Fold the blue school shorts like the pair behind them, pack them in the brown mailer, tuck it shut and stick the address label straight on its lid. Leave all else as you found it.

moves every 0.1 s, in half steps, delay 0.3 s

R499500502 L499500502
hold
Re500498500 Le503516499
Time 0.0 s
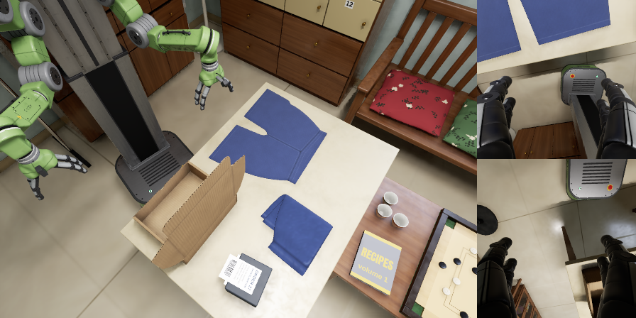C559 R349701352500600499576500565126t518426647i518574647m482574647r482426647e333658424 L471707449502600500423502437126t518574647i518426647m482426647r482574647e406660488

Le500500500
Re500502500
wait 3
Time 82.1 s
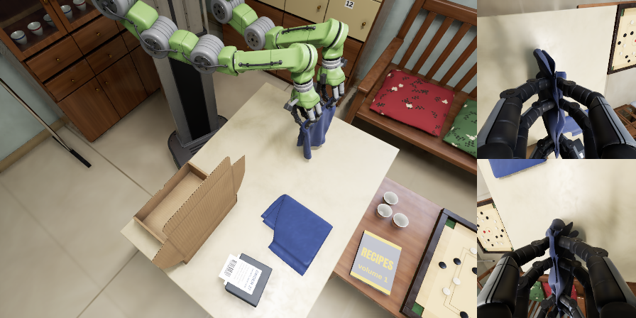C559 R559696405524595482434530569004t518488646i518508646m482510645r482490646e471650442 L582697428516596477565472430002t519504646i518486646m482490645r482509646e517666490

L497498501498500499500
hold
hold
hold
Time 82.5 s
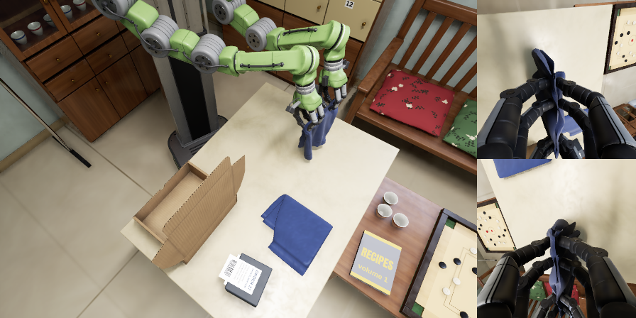C559 R560696404525595482434531568004t518488646i518508646m482510645r482490646e472649441 L584697426517596476565471430002t519504646i518486646m482490645r482509646e518666490

hold
hold
hold
hold
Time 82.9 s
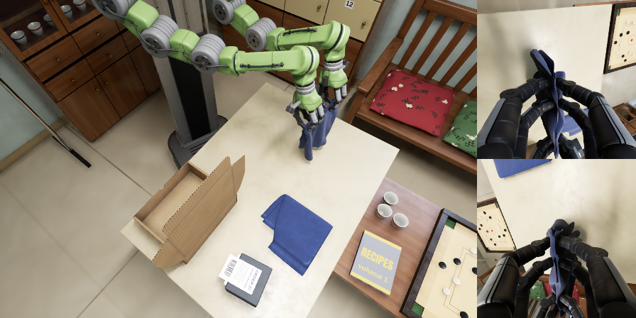C559 R560696403525595482434531568004t518488646i518508646m482510645r482490646e472649441 L584697426517595476565470430002t519504646i518486646m482490645r482509646e518666490

hold
hold
hold
hold
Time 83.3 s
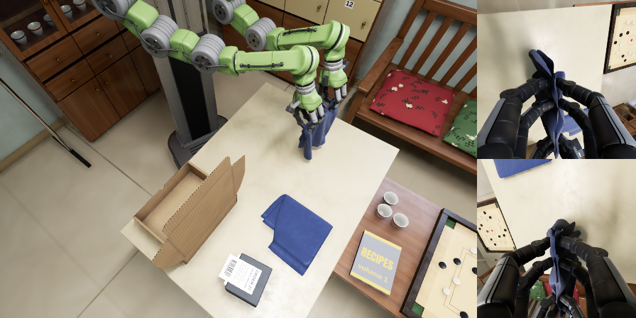C559 R560696404525595482434531568004t518488646i518508646m482510645r482490646e472649441 L584697426517595475565470430002t519504646i518486646m482490645r482509646e518666490

hold
hold
hold
hold
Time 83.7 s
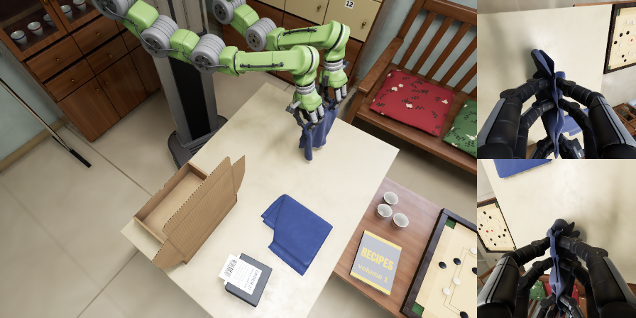C559 R560696403525595482434531568004t518488646i518508646m482510645r482490646e472649441 L584697426517595476565470430002t519504646i518486646m482490645r482509646e518666490

hold
hold
hold
hold
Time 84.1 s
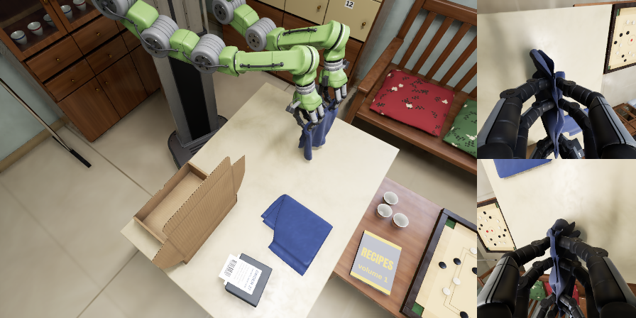C559 R560696404525595482434531568004t518488646i518508646m482510645r482490646e472649441 L584697426517595476565470430002t519504646i518486646m482490645r482509646e518666490

hold
hold
hold
hold
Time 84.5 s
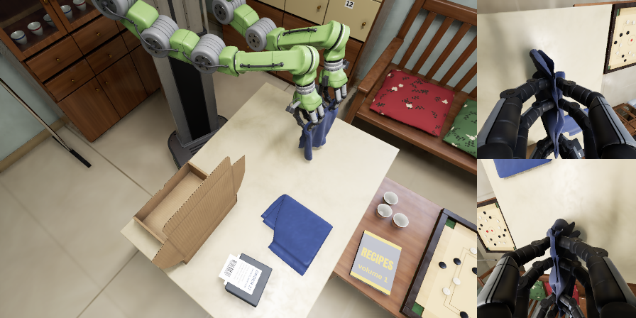C559 R560696404525595482434531568004t518488646i518508646m482510645r482490646e472649441 L584697426517595476565470430002t519504646i518486646m482490645r482509646e518666490

hold
hold
hold
hold
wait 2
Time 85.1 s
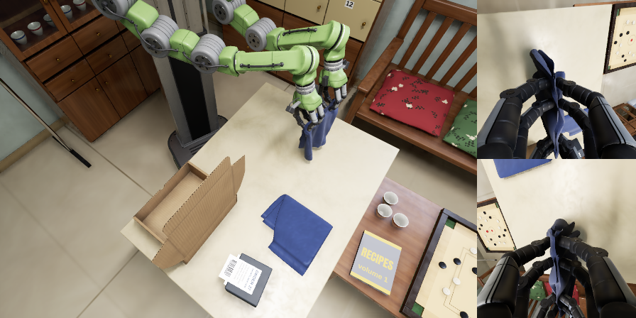C559 R560696404525595482434531568004t518488646i518508646m482510645r482490646e472649441 L584697426517595476565470430002t519504646i518486646m482490645r482509646e518666490

R495506502 L495504502
R494514503 L494514503
R490524506499500497500 L491524504
R486528509 L489528508
R483532511 L486530513
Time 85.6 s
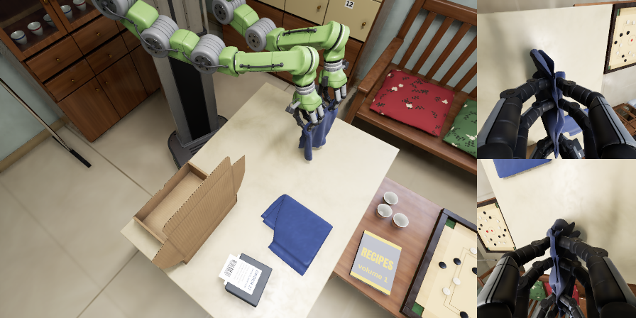C559 R560697404525595482434531568004t518488646i518508646m482510645r482490646e472650441 L584698426517595476565470430002t519504646i518486646m482490645r482509646e518666490

R482530513 L485528515
R480530517 L483528520
R479526518498500499500 L480526521
R478526520 L479526523
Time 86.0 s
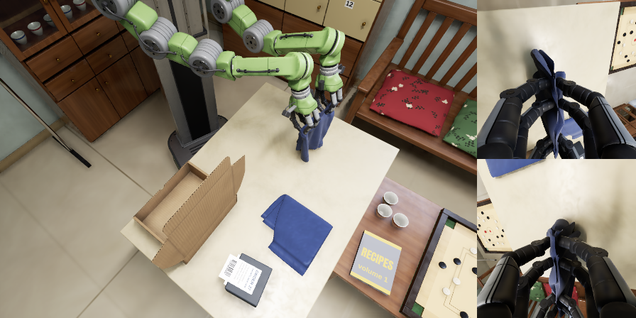C559 R558704405526595482434532568004t518488646i518508646m482510645r482490646e469655442 L582704428517595476565470430002t519504646i518486646m482490645r482509646e515670492

R477524522498500499500 L476524524499500497500
R475522521 L476520524
R474520523497500496500 L474518523
R475518525 L474516523498500499500
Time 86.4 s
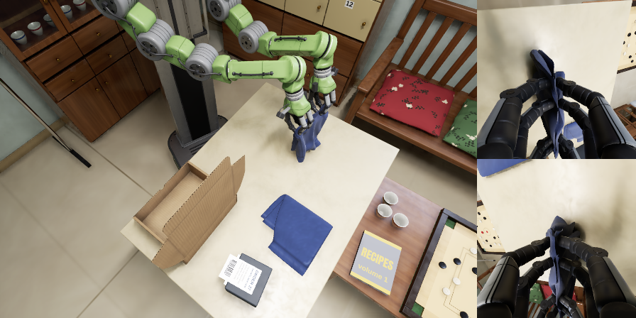C559 R554710409526595481434532568004t518488646i518508646m482510645r482490646e465661445 L578710432517595475565470430002t519504646i518486646m482490645r482509646e511673496

R473516526 L473516524
R473512526498500499500 L473514526499500497500
R473514526 L473514526499500497500
R474514527498500499500 L474516527
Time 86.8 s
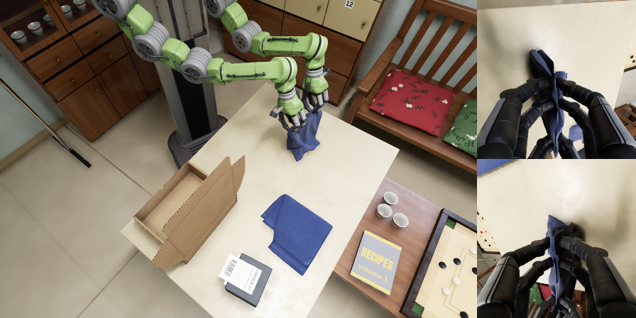C559 R549714414528594480435534568004t518488646i518508646m482510645r482490647e459667448 L573714437519595474564469430002t519504646i518486646m482490645r482509646e505676501

R475516525499500497500 L477518526498500499500
R475518525 L475520525
R475518525498500499500 L474520523498500499500
R475518525496500498500 L476520524498500499500
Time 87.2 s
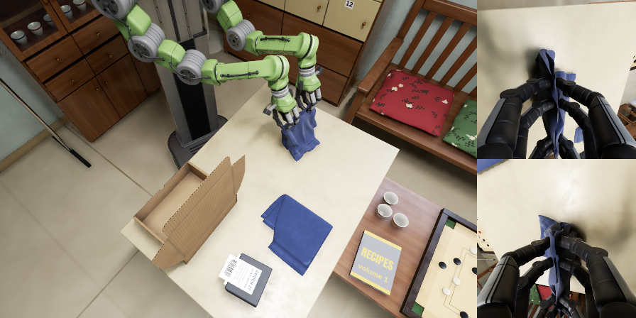C559 R544717419528594479435535567004t518488646i518508646m482510645r482490647e453672452 L568717442520594474564467431002t519504646i518486646m482490645r482509646e498679507

R476520524 L476520524
R477522522 L476522524499500497500
R477524522 L479524523
R475526521498500499500 L480526521498500499500
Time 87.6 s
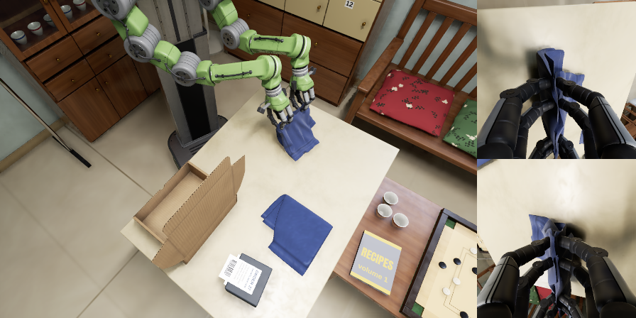C559 R539722424529593478435537567004t518488646i518508646m482510645r482490647e448677455 L564722447520594473564466431002t519504646i518486646m482490645r482509646e492681512

R479526518 L478526520498500499500
R482528517499500497500 L479526518
R481530519499500497500 L481528519
R481530519 L482528517498500499500
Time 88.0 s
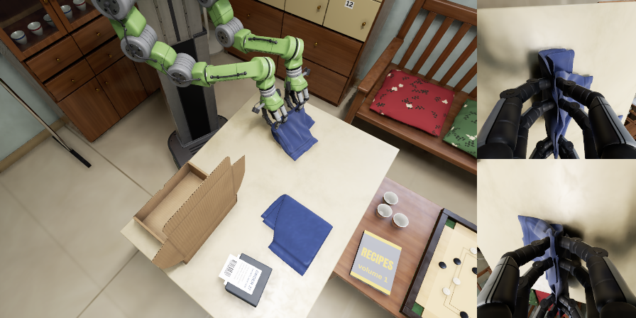C559 R535727429530593477436537567004t518488646i518508646m482510645r482490647e442680457 L560727451521594472564465431002t519504646i518486646m482490645r482509646e486682517

R482530517 L482528517
R483530516 L483530516
R497498501 L497498501
hold
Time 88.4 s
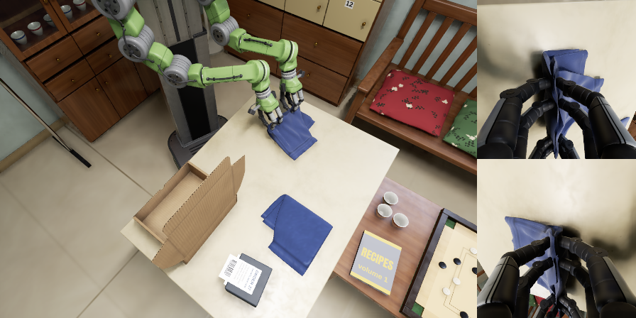C559 R532733432530592476436538567004t518488646i518508646m482510645r482489647e437683459 L556733455521593471563464431002t519504646i518486646m482490645r482509646e481683521

hold
hold
hold
hold
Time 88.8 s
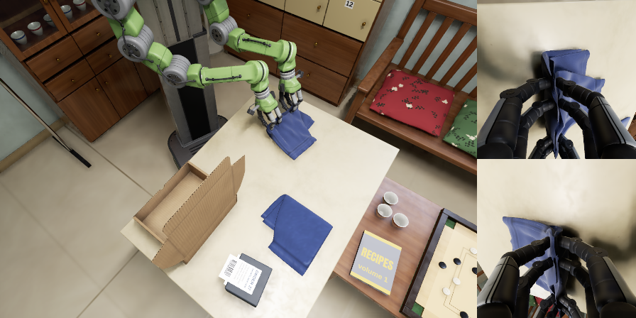C559 R531734433530592477436538567004t518488646i518508646m482510645r482489647e436684460 L555734455522593471563464431002t519504646i518486646m482491645r482509646e480683522

R497498501
hold
hold
R497500501502500501500 L498500499502500501500
R498502504503500504500 L499502502503500504500
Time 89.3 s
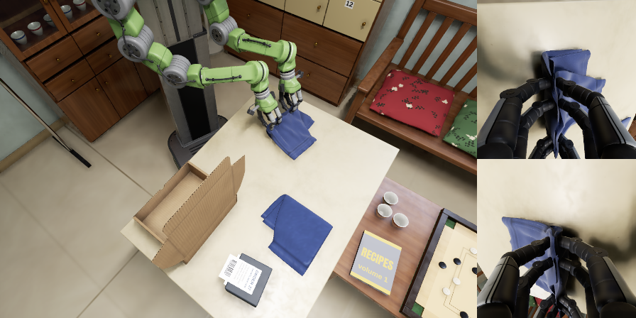C559 R531734433530592477436538567004t518488646i518508646m482510645r482489647e436684460 L555734455522593471563464431002t519504646i518486646m482491645r482509646e480683522

R498504504506500506500 L499504502506500506500
R497506505508500506500 L498508504508500506500
R492512507508500506500 L495512504510500507500
R489514508507500508500 L493514505509500509500
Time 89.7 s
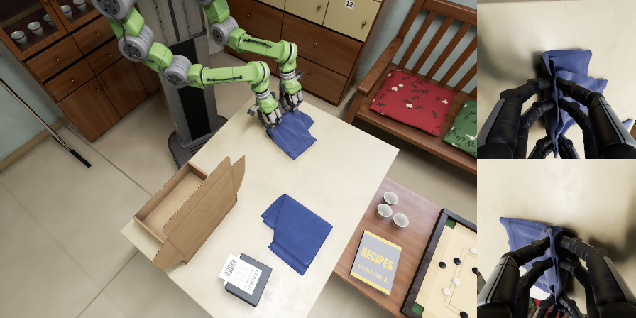C559 R531735433529593478435536567004t518488646i518508646m482510645r482490647e437684459 L555735456520594472564466431002t519504646i518486646m482491645r482509646e480683521

R488516510509500509500 L491514509509500509500
R487518511510500507500 L486518513510500507500
R486520513510500507500 L486518513508500506500
R487518511508500506500 L487518511508500506500
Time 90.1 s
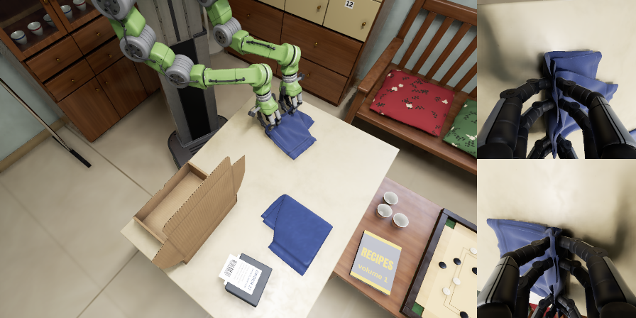C559 R530738435523596484433528569004t518488646i518508646m482510645r482490647e439683458 L555738456514597479566475429002t519504646i518486646m482490645r482509646e484683519

R491512509506500506500 L491514509506500506500
R492508507 L492510507504500505500
R494502503502500501500
hold
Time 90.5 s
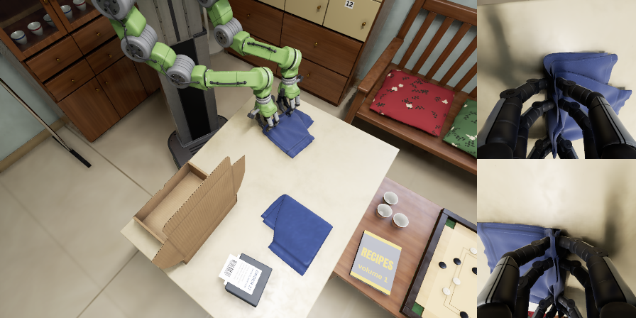C559 R528742437518598490432520571004t518488646i518508646m482510645r482490646e441682458 L552742459509598484567482428002t519504646i518486646m482490645r482509646e485683518

hold
hold
hold
hold
L499500502
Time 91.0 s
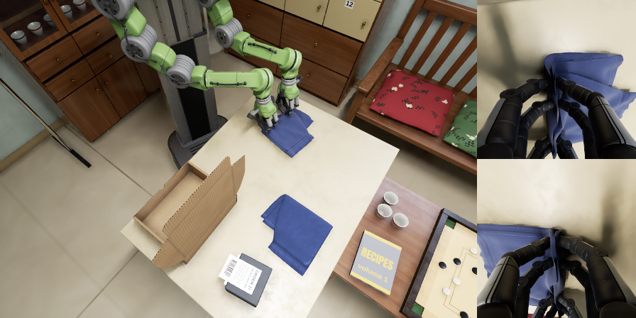C559 R527743438517598491432518571004t518488646i518508646m482510645r482490646e441682458 L552743460508599485567484428002t519504646i518486646m482490645r482509646e485683518

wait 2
R497500501501500503500m500462474 L496498503502500501500t500471480m500539473r500461472
R498498499503500504500t501520489i500471482m500473484r500530481 L494498503504502502500t500482488i500530483m500528483r500472482
R498496499504500505500t500496498i500501497m500501498r500501496 L495496504505502503500t500510499i500502497m500499498r500501497
R497494501t500476500i500526500m500525501r500476500 L496494503504500505500t500529501i500479501m500475502r500526501
R499490502504500502500t500473501i500532501m500530502r500471501 L497490501t500534500i500472501m500470501r500531501
R500488500505500503500t500477501i500529501m500528501r500471501 L497488501503500504500t500526500i500474502m500472501r500529501
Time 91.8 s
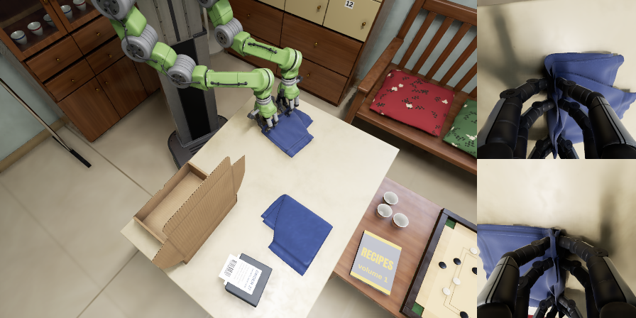C559 R527743438515598492432517571004t518488646i518508646m482510645r482490647e442682457 L551743460507599486567485427002t519504646i518486646m482490645r482509646e485683517

R500486500506500506500t500492500i500513500m500512500r500487500 L497486501504500505500t500510500i500489500m500488500r500512500
R498486499505500507500t500499500i500503500m500502500r500497500 L498482499507500504500t500501500m500497500r500503500
R500482500504500509500r500502500 L499480497510500503500m500501500r500499500
R500476500502500510500 L499476497512500502500
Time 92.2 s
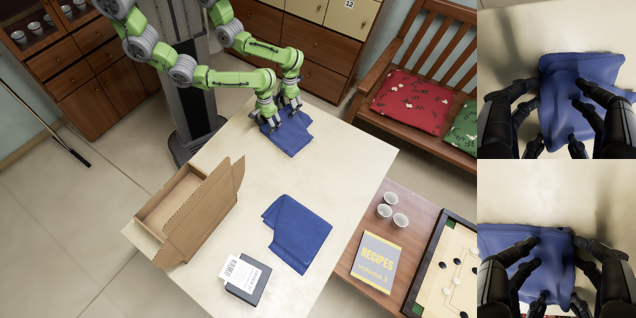C559 R527741438513599495431513572059t518462647i518536647m482537647r482463647e443681457 L551742460504599489567489427059t519538646i518463647m482464647r482537647e486682516

R498470499503500511500i500499500m500499500 L501472498512500504500r500499500
R500466500505500507500 L501468498509500505500
R498466499506500506500 L500468500506500506500
R498470499504500505500 L497470501504500505500
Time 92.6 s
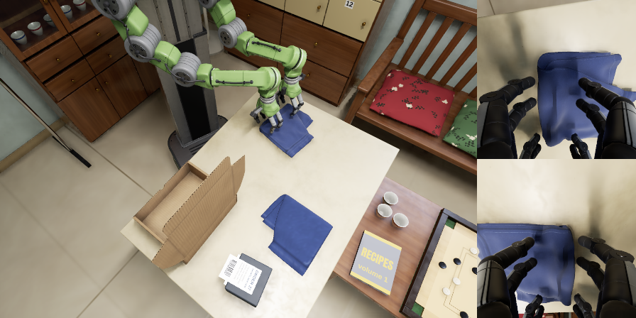C559 R527738437507600498431506572063t518460647i518540647m482540647r482460647e448678455 L551738460502600496567495426063t519540647i518461647m482460647r482540647e490681514

R498480499 L497480501
hold
hold
hold
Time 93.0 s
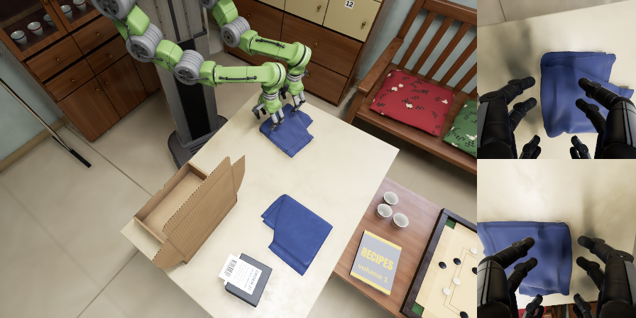C559 R527731437502600501431501572063t518460647i518539647m482539647r482461647e451674454 L552732460499600500567501426063t519539647i518461647m482461647r482539647e493678511

R496506503498500499500 L495506502499500497500
R494514503495500497500 L494512503496500495500
R493522505494500494500 L492520507495500493500
R492524507492500494500 L492526507493500492500
R494528506492500494500 L491530504493500492500
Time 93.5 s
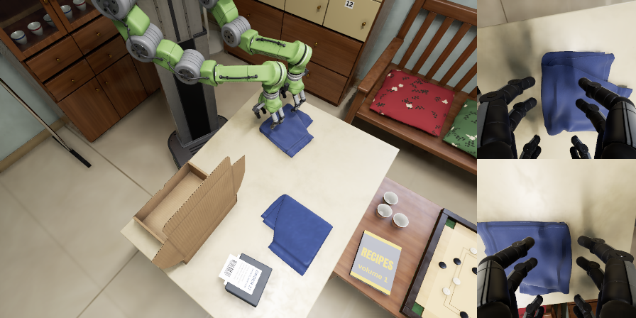C559 R527731437502600501431501572063t518460647i518539647m482539647r482461647e451674454 L551731460499600501568501426063t519539647i518461647m482461647r482539647e493677511

R497528505491500495500 L495530502495498493500
R498528504 L497528501497500494500
R499526502497500496500 L500528500497500496500
R498522499 L500522500
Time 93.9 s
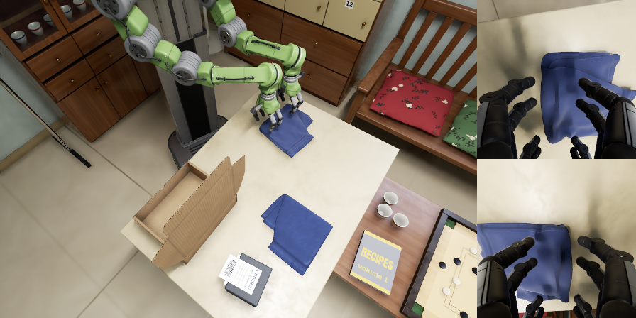C559 R526736438505600496431507572063t518460647i518539647m482539647r482461647e447677456 L550737461504600496567495426063t519539647i518461647m482461647r482539647e489680515

R497514501 L497514501
R497506501498500499500
L496500503498500499500
hold
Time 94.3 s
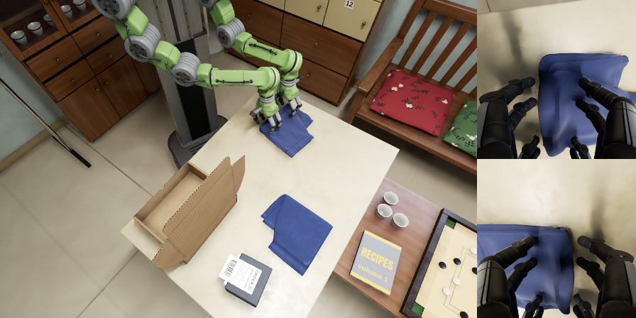C559 R527742439507600493431510572063t518460647i518539647m482539647r482461647e446679457 L551743461506600495568492427063t519539647i518461647m482461647r482539647e487682516

L497500501
hold
R498500499 L498502499
R498502499 L497502501
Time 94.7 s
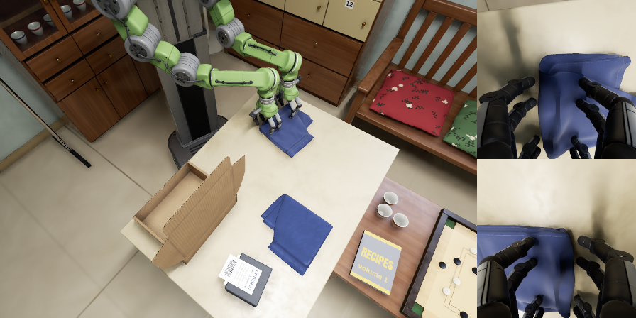C559 R527743439508599493431511572063t518460647i518539647m482539647r482461647e446680457 L550743461507600494568491427063t519539647i518461647m482461647r482539647e487682517

R497504501 L497504501
R497504501 L497504501
R497506501 L500504500
R500504500 L500502500
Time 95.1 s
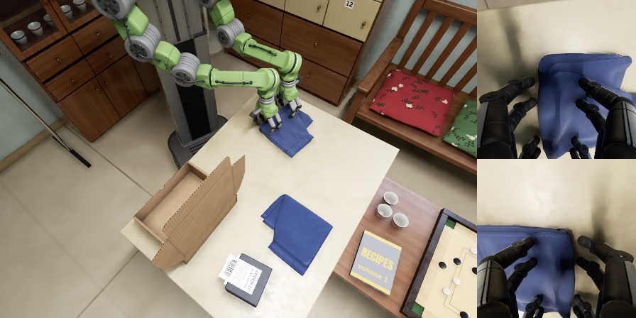C559 R527743438508599493431511572063t518460647i518539647m482539647r482461647e446680457 L550744461507600494568491427063t519539647i518461647m482461647r482539647e487683516

R500504500 L498502499
R498504499 L497504501
R496506500 L497504501
R497506501 L499504502
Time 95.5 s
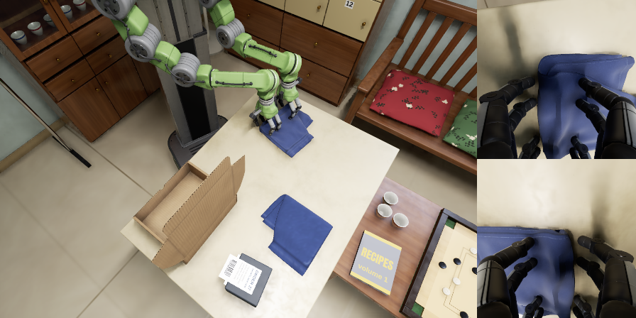C559 R527745438508599493431511572063t518460647i518539647m482539647r482461647e446680457 L551745461506600494568491427063t519539647i518461647m482461647r482539647e487683516

Rt500501500
hold
L498504499
Rt501501500
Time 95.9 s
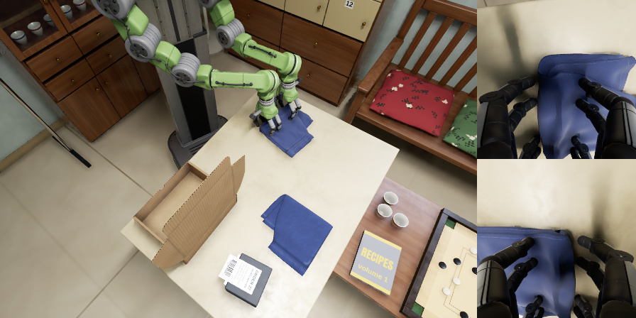C559 R527745438508599493431511572063t518460647i518539646m482539647r482461647e446680457 L551746461507600494568491427063t519539647i518461646m482461647r482539647e487683516

Li500501500
Lm500501500
Rt500503500i500497500m500497500r500503500 Lt500497500i500503500m500503500r500497500
Rt500505500i500495500m500495500r500505500 Lt500495500i500505500m500505500r500495500
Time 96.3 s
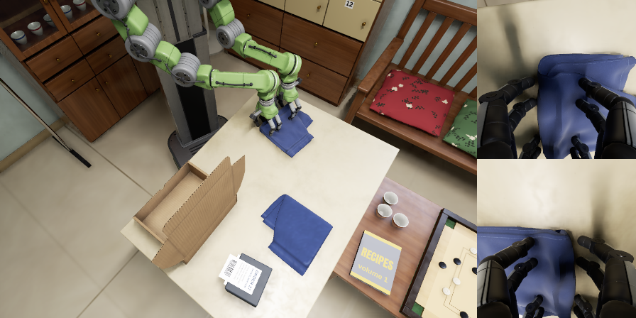C559 R527745438508599493431511572062t519461647i518539646m482539647r482461647e446680457 L551746461506600494568491427063t519539647i518461646m482461646r482539647e487683516

L499502502t500495500
Rt499505500i500495500m500495500r500505500 Lt500495500i500505500m500505500r500495500
Rt499505500i500495500m500495500r500505500 Lt500495500i500505500m500505500r500495500
Rt500505500i500495500m500495500r500505500 Lt500495500i500505500m500505500r500495500
Rt500505500i500495500m500495500r500505500 Lt500495500i500505500m500505500r500495500
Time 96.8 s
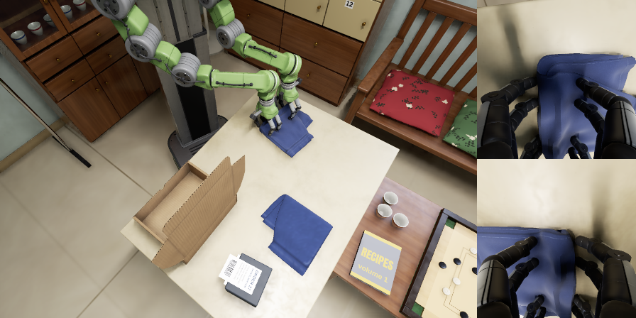C559 R527745438508599493431511572054t519465647i518535646m482535646r482464647e446680457 L551746461507600494568491427055t519535647i518464646m482464646r482537647e487683516

Rt500506500i500495500m500495500r500505500 Lt500495500i500505500m500505500r500495500
Rt500506500i500495500m500495500r500505500 Lt500495500i500504500m500505500r500495500
Rt500506500i500495500m500495500r500505500 Lt500495500i500504500m500505500r500495500
R495504502t500506500i500495500m500495500r500505500 L497502501t500495500i500504500m500505500r500495500
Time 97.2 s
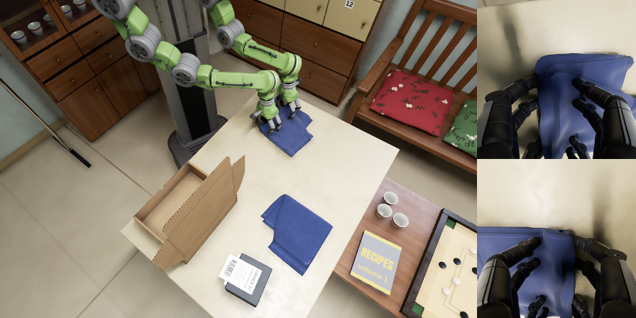C559 R527745438508599492431511572042t518471647i518529647m482530647r482466647e446680457 L551746461507600493568491427044t519529647i518470646m482470646r482534647e487683516

Rt500506500i500495500m500495500r500505500 Lt500494500i500504500m500505500r500495500
Rt500506500i500495500m500495500r500506500 Lt500494500i500504500m500505500r500495500
Rt500506500i500495500m500495500 L495504502t500494500i500504500m500505500r500495500
Rt500507499i500495500m500495500r500506500 Lt500494500i500504500m500505500r500494500
